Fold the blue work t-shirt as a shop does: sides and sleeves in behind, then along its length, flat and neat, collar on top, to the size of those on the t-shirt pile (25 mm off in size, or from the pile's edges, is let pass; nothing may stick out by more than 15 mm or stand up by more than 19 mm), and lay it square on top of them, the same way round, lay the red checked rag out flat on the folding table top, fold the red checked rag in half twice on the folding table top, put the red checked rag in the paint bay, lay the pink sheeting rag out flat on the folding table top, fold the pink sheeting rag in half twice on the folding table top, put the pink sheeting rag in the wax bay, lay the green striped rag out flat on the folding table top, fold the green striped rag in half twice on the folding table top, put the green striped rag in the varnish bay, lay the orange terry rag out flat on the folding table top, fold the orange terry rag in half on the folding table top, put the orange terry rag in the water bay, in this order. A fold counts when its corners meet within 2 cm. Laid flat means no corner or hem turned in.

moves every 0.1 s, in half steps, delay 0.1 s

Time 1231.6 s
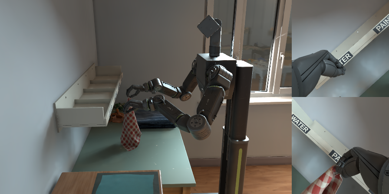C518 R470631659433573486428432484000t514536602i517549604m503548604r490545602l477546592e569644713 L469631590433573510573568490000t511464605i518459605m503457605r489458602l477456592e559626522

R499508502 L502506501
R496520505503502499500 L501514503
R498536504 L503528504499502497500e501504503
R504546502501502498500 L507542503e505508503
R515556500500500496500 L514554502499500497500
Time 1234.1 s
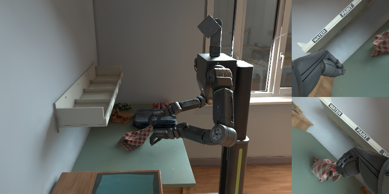C518 R510686659449585490417448482000t514536602i517549604m503548604r490545602l477546592e616650704 L509685590448585507584552488000t511464605i518459605m503457605r489458602l477456592e589638522

R557554500501500487500 L558554498499500488500
R557554500501500487500 L560552499498500486500
R559552501502500486500 L561552502498500486500
R562550500503500484500e535486496 L563548503498500486500
R563548498503500484500e531486499 L561544502496500485500
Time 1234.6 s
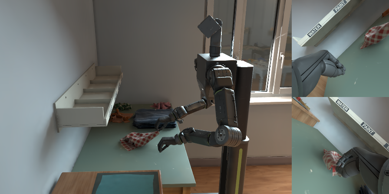C518 R522697659457590492412456481000t514536602i517549604m503548604r490545602l477546592e625648701 L522696590456590507589544487000t511464605i518459605m503457605r489458602l477456592e595639522

R564546499504500482500e530484503 L564542501496500480500
R567542498505500480500e528484506 L566542500497500479500
R569538499504500478500 L570538502498500477500
R569532499504500478500 L570534502497500479500
R564526499503500479500 L566526500497500479500
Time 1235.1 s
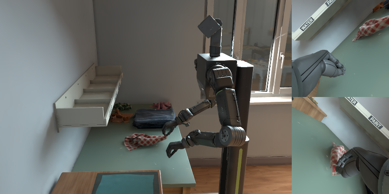C518 R536706659470595494407469480000t514536602i517549604m503548604r490545602l477546592e631644703 L536705590470595505594531486000t511464605i518459605m503457605r489458602l477456592e599639522

R557518500504500482500 L558520498495500482500e511494494
R547512500502500486500 L545514499498500486500
R533508500502500490500 L531508499498500490500
R520504500 L520504500
hold
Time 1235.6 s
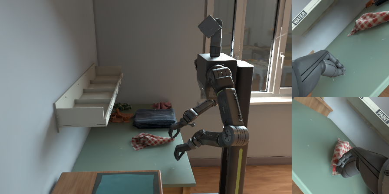C518 R546708659479598496404479480000t514536602i517549604m503548604r490545602l477546592e634641704 L545708590479598503597521486000t511464605i518459605m503457605r489458602l477456592e601638521

hold
hold
R500500500
hold
hold
hold
R498500499 L497500501
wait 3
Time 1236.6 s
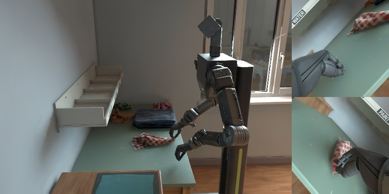C518 R546708659479598496404479480000t514536602i517549604m503548604r490545602l477546592e634641704 L545708590479598503597521486000t511464605i518459605m503457605r489458602l477456592e601638522

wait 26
L493492501501502498500t502497499i500501500r500499500l499499500
L486482502499504497500t502503500i500493502m500495501r500494501l499495500
L472466503500506496500t502513500i500488501m500490500r500488501l499488500
L463454505500508496500t502516500i501484500m500481502r500485501l500486500
L447444509500512496500t501516500i500486500m501487500r501489499
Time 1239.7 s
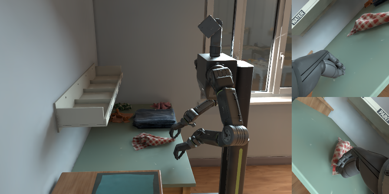C518 R546708659479598496404479480000t514536602i517549604m503548604r490545602l477546592e634641704 L543705590481598503597519484006t512469605i518451607m503451606r489450603l476449592e598636520

L434440513500516496500i500491499m501491500r500492499l500492500
L424442517500518496500i499496499m500498499r500495500l500495500
L417448521500518496500m500499499r500497500e426490498
L414456528499518497500e421496507
L411460534499516497500
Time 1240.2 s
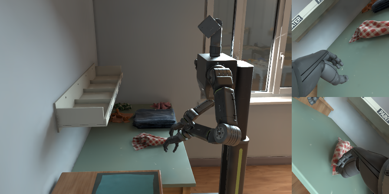C518 R546708659479598496404479480000t514536602i517549604m503548604r490545602l477546592e634641704 L528694593485599505595516473030t513482605i518440605m503440605r490439602l476438592e586634518

L412464538499516497500
L412466538499516497500
L411472540499516497500
L409478539499518497500
L407488538499518497500
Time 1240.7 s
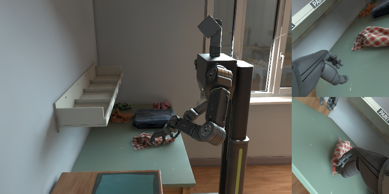C518 R546708659479598496404479480000t514536602i517549604m503548604r490545602l477546592e634642704 L510687601487599505592514462030t513482605i518439605m504439605r490439602l476438592e570635524

L406494540499518497500
L408500541499520497500e419484546
L412502543497520496500
L419504537497518496500
L429504533497516496500
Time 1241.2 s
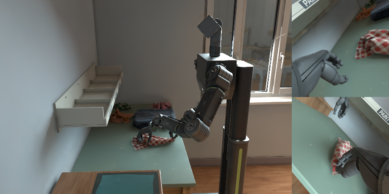C518 R546709659479598496404479480000t514536602i517549604m503548604r490545602l477546592e634641704 L489687610491600505585510448030t513482605i518439605m504439605r490439602l476438592e553632534

L444502525499512497500
L461500517499510497500
L478498510
hold
hold
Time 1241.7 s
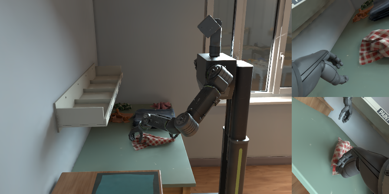C518 R546709659479598496404479480000t514536602i517549604m503548604r490545602l477546592e634641704 L480688614494600505582508443030t513482605i518439605m504439605r490439602l476438592e546630539

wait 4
L503500499
L504500500
hold
hold
hold
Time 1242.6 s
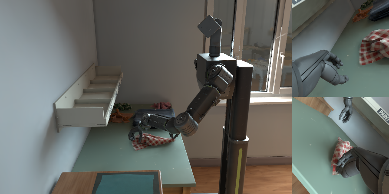C518 R546709659479598496404479480000t514536602i517549604m503548604r490545602l477546592e634641704 L481688614494600505582508443030t513482605i518439605m504439605r490439602l476438592e546630539

L501498507
L501498516500498500500
L502498529
L502498543498496499500
L500498557498494499500
L499496568498492499500
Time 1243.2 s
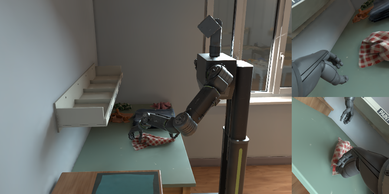C518 R546709659479598496404479480000t514536602i517549604m503548604r490545602l477546592e634641704 L480687620494600504583507444030t513482605i518439605m504439605r490439602l476438592e545632544

L499496572499492497500
L500496575499492497500
L501494569498494499500e482506562
L500494562498494499500e483502556
L500494547
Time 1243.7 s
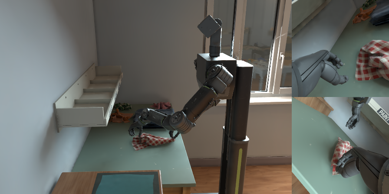C518 R546709659479598496404479480000t514536602i517549604m503548604r490545602l477546592e634641704 L480687634496600503586505449030t513482605i518439605m504439605r490439602l476438592e541634557

L502496534
L502498519500498500500
hold
hold
hold
